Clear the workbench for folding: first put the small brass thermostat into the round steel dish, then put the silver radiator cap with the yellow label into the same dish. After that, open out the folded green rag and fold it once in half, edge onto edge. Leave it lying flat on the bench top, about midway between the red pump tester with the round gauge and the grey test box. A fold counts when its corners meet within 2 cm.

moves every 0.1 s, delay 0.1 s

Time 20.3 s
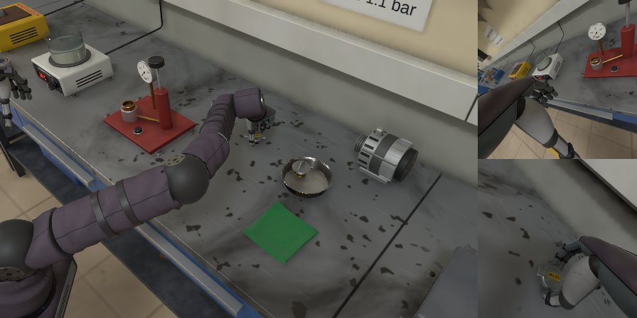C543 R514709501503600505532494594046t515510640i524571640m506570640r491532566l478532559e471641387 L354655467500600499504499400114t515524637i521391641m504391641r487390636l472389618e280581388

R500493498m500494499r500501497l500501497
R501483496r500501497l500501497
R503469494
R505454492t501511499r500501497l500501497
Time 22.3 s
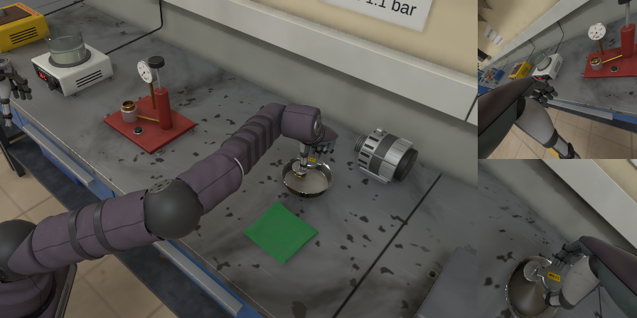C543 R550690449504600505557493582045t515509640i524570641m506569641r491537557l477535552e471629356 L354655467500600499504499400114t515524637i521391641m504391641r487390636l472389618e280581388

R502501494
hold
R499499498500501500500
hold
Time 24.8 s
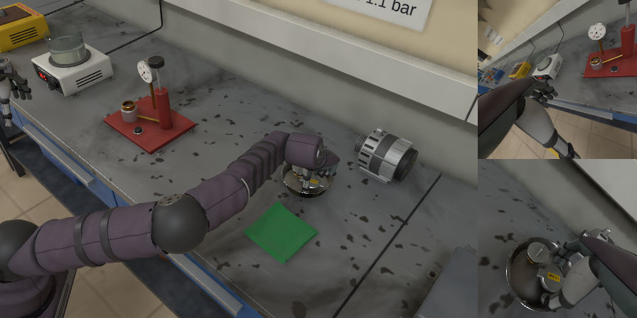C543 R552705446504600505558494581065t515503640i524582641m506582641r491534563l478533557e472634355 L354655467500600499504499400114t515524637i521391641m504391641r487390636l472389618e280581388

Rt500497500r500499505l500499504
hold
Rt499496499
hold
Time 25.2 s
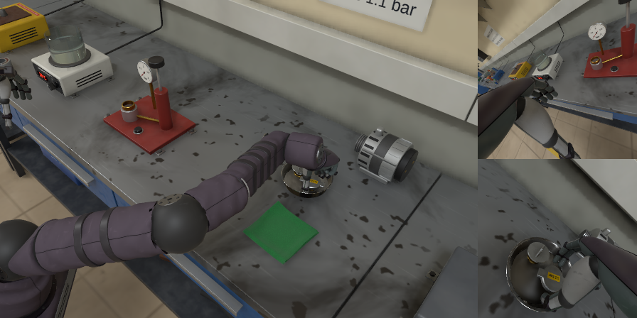C543 R552705446504600505558494581065t515503639i524582641m506583641r491532570l478531562e472634355 L354655467500600499504499400114t515524637i521391641m504391641r487390636l472389618e280581388

hold
Rt499496500
R499493499t499495500
R500484500
R499470497
R496456492
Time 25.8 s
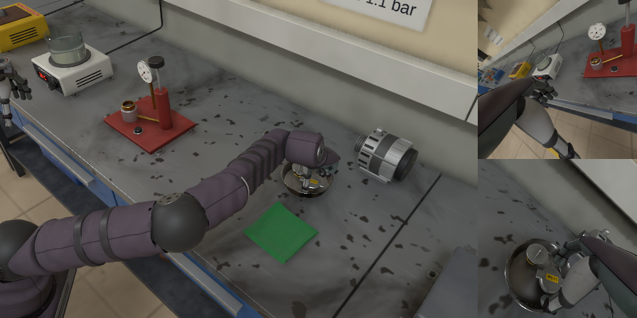C543 R552701446504600505558494581069t515499639i524582641m506583641r491532570l478531562e472633355 L354655467500600499504499400114t515524637i521391641m504391641r487390636l472389618e280581388

R489456479499502500500t500502500
R479469462499506501500
R471487448498508501500
R466500442498509502500t500501500
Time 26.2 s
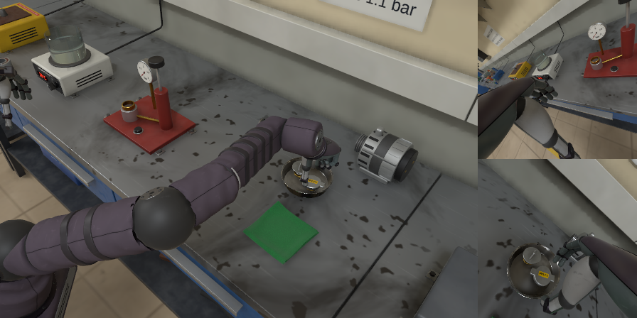C543 R547690436504600504562494578067t515501639i524583641m506583641r491532570l478531562e465621347 L354655467500600499504499400114t515524637i521391641m504391641r487390636l472389618e280581388

R466505445498508502500
R470504450498508503500
R475502458498506502500
R480502466499505502500
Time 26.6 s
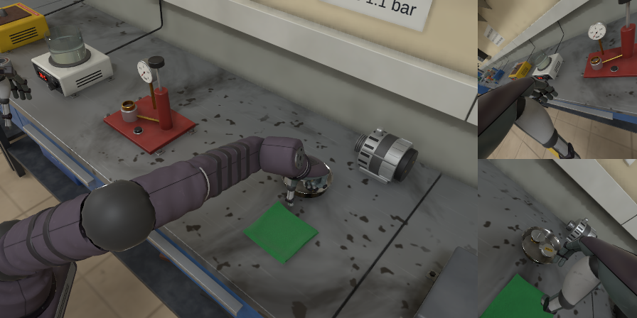C543 R537692419503600501569497572066t515501639i524583641m506583641r491532570l478531562e453607338 L353655467500600499504499400114t515524637i521391641m504391641r487390636l472389618e280581388

R485502476499503501500
R491501486
hold
hold
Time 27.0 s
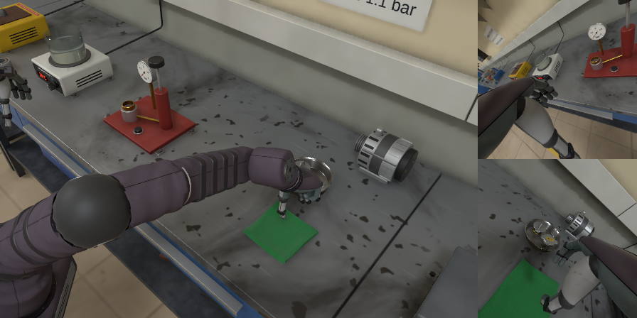C543 R533692413502600501571498570066t515501639i524583641m506583641r491532570l478531562e449603337 L354655467500600499504499400114t515524637i521391641m504391641r487390636l472389618e280581388

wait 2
Ri500501500
Rt500494501i500508501m500504500r500499506l500500501
Rt500486501i499517501m499513501r499504531l500496518
Rt500479499i498522500m498521500r497529556l495511549
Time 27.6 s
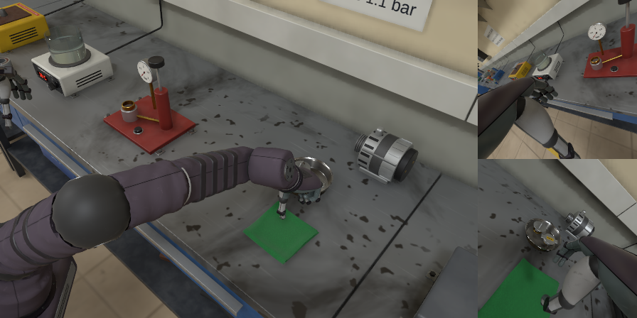C543 R533692413502600500571498571074t515498640i524588642m506585641r491531574l478531564e449603336 L354655467500600499504499400114t515524637i521391641m504391641r487390636l472389618e280581388

Rt501481497i498518498m498521499r496569556l491550559
Rm499514499r497570533l492576536
R499499499500501500500i499504499r500546508l498560508
Rr500518499l502533493
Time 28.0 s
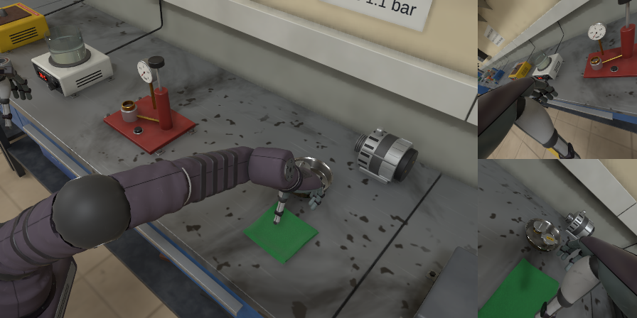C543 R533692413502600500571498571114t515476638i521609640m504609641r487600637l469590626e449603337 L354655467500600499504499400114t515524637i521391641m504391641r487390636l472389618e280581388

Rl503512495
Rl502507496
hold
hold
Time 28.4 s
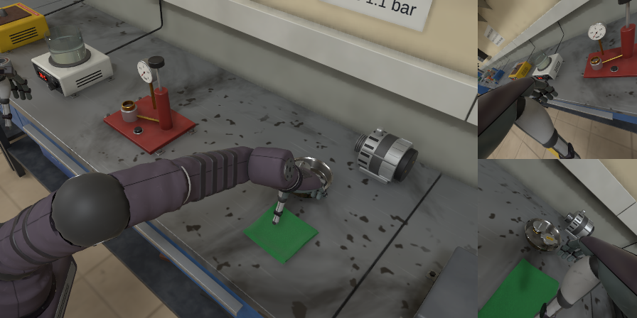C543 R533692413502600500571499570114t516476637i521610640m504609641r487610636l472609619e449603337 L354655467500600499504499400114t515524637i521391641m504391641r487390636l472389618e280581388

hold
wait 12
R501507501t499506502i500496501m500497500r500497500l500499500
R504516502t499518502i500487500m500488499r500488500l500488501
R506524503m500489500l500489500
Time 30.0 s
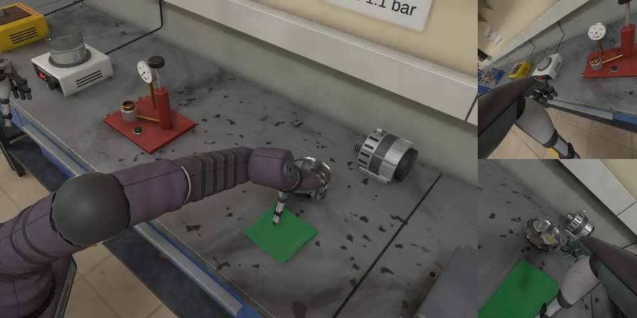C543 R533694413502600500571499570113t515479638i521607641m504608641r487608636l473604621e450604338 L353655467500600499504499400114t515524637i521391641m504391641r487390636l472389618e280581388

R506528504t500513500i500489500m500488500r500488500l500492498
R504529503t500511500i500488500m500488500r500488500l500492498
R502528502t500512500i500488500m500488500r500488500l500489500
R500524501t500511500i500488500m500488500r500488500l500488500
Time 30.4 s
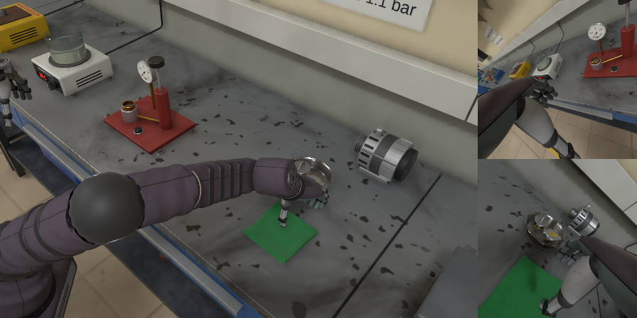C543 R536703415501600500571499570076t515499640i521590641m504590640r487590636l473590620e454607341 L354655467500600499504499400114t515524637i521391641m504391641r487390636l472389618e280581388

R499518501t500510500i500488500m500488500r500488500l500488500
R498510500t500508500i500488500m500488500r500488500l500488500
Ri500488500m500488500r500488500l500488500
Rt500503500i500488500m500488500r500488500l500488500
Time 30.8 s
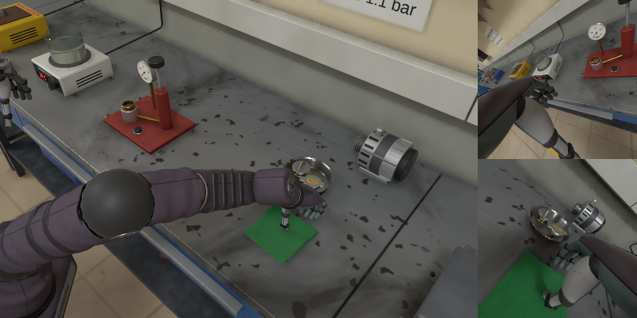C543 R536709415502600500572499570048t515511640i521574641m504575641r487575636l473574621e455607344 L354655467500600499504499400114t515524637i521391641m504391641r487390636l472389618e280581388

Rt500503500i500488500m500488500r500488500l500495500
Rt500505500i500495500m500495500r500495500l500495500
Rt500507500i500496500m500495500r500496500
Rt500499500m500499500r500495500l500494500
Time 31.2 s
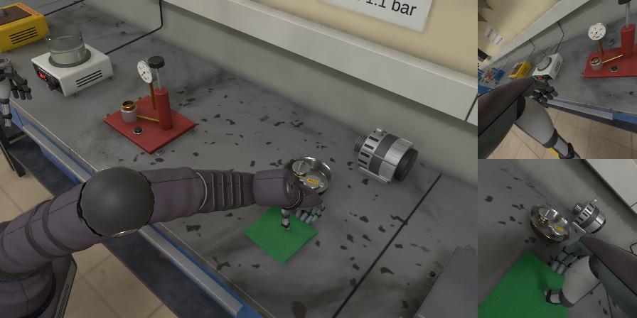C543 R535709415502600500571499570032t515516640i521562641m504563641r487563636l473565621e455607344 L354655467500600499504499400114t515524637i521391641m504391641r487390636l472389618e280581388

R499500499t501503499i500495499m500496499r500492500l500493500
Rt500501500i500499500m500499500r500499500l500499500
R499501500t500506499i500499499r500503500l500504500
R499501500t500502500i500502500l500505500
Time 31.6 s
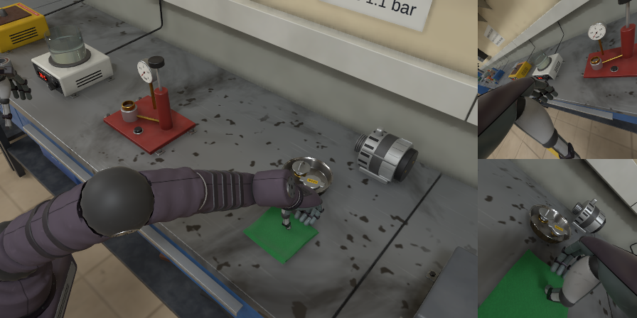C543 R535709415502600500571499570026t515519639i521559640m504560640r487558636l473560621e455607344 L354655467500600499504499400114t515524637i521391641m504391641r487390636l472389618e280581388

R499502500t500502500i500499500m500499500r500495500l500496500
Rt500503500i500497500
R499501499t500505501i500498501m500498500r500499500l500499500
Rt500503500i501500500r500499500l500498500
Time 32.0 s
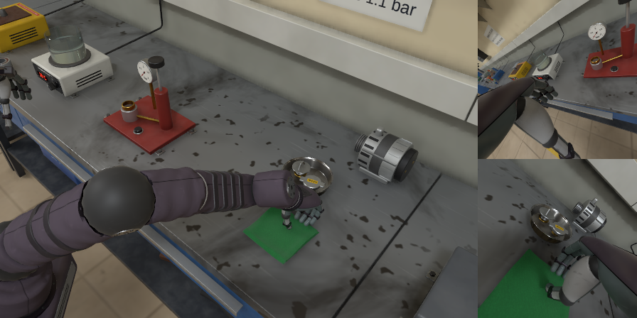C543 R535710415502600500571499570021t515523639i521558640m504559640r487555636l473558621e455607344 L354655467500600499504499400114t515524637i521391641m504391641r487390636l472389618e280581388

R499501499t500505499i500498499m500498499r500498500l500497500
Rt500506498i500497499m500497499r500495500l500495500
Rt500505499
hold
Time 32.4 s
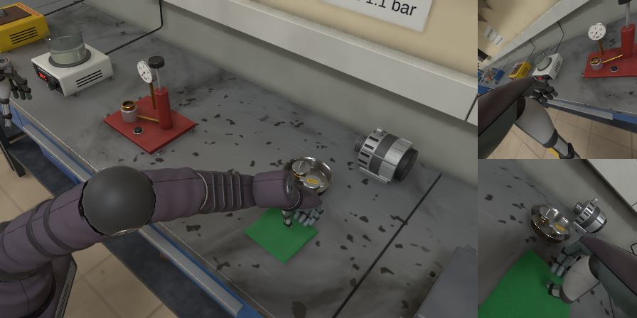C543 R536710415502600500571498570012t515529638i521555639m504557639r487553636l473555621e455607344 L354655467500600499504499400114t515524637i521391641m504391641r487390636l472389618e280581388

hold
Rl500499500
R499501499t500499501m500499501r500499500
Rt500498501i500500501
Rl500499500
R499500498t500499500i500499500m500499500r500499500
Rt500503500i500498500m500498500r500498500l500498500
R499501498t500504499
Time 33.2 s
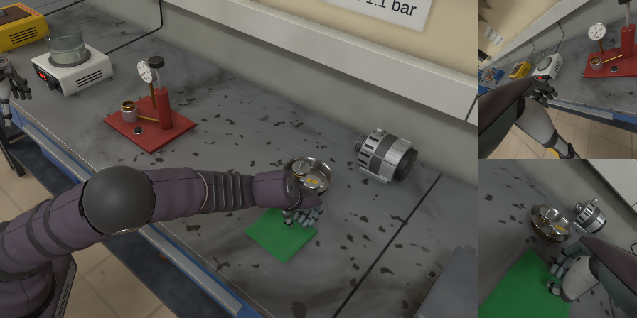C543 R536710415502600500571498570010t515529639i521554640m504554640r487550636l473553621e455607344 L354655467500600499504499400114t515524637i521391641m504391641r487390636l472389618e280581388

Ri500498500
Rt500504499i500498500m500498500r500499500l500499500
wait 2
Ri500498500r500499500l500499500
Rm500499500
Rt500503500l500499500
R499500499r500499500l500499500
Ri500498500m500499500
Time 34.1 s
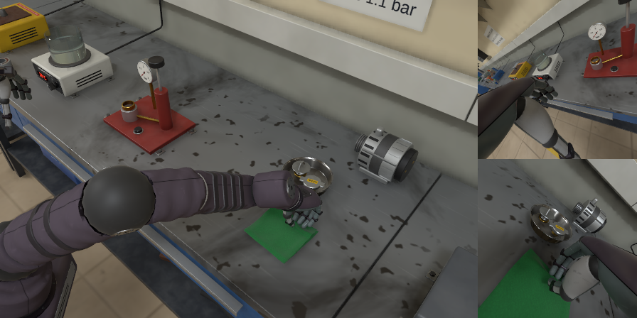C543 R536710415502600500571498570003t515533639i521551640m504551640r487548636l473550621e455607344 L354655467500600499504499400114t515524637i521391641m504391641r487390636l472389618e280581388

Rt501503499m500498500r500498500l500499500
Rt501503499i500498499l500499500
Rt501503499i500498499l500498500
hold
hold
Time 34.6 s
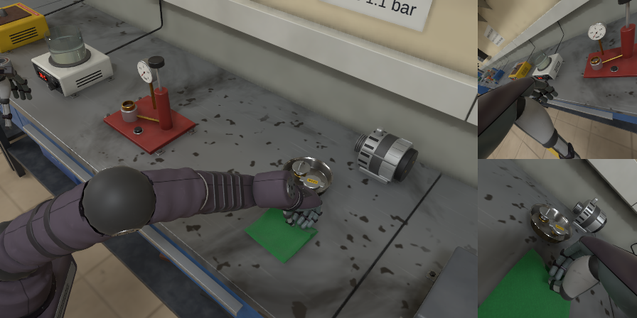C543 R536710415502600500571499570000t515534638i521549639m504549640r487546636l473548621e455608344 L354655467500600499504499400114t515524637i521391641m504391641r487390636l472389618e280581388

hold
R498489499
R497478498500499501500
R494469497
R492466495t500502500
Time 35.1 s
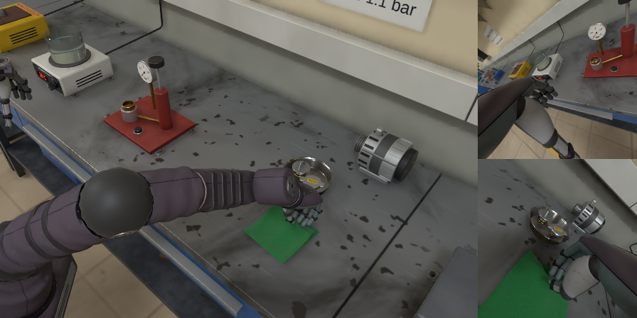C543 R535706415501600500571499570000t515535638i521549639m504549640r487546636l473547621e454607341 L354655467500600499504499400114t515524637i521391641m504391641r487390636l472389618e280581388

R490468494
R490472493
R492481494i499498500m500499500r500499500
R495489496
